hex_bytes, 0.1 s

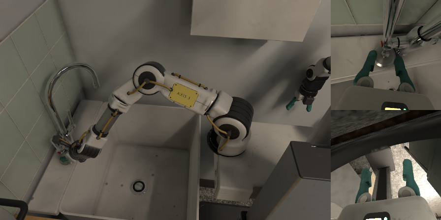R 595 781 766, 0 100 0, 99 0 -12, 72. L -372 813 542, -64 70 33, 45 0 89, 39. Camera 1718, 0 72 69, 100 -1 0

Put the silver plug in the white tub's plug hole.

80080080080080080000080080085380080080073A
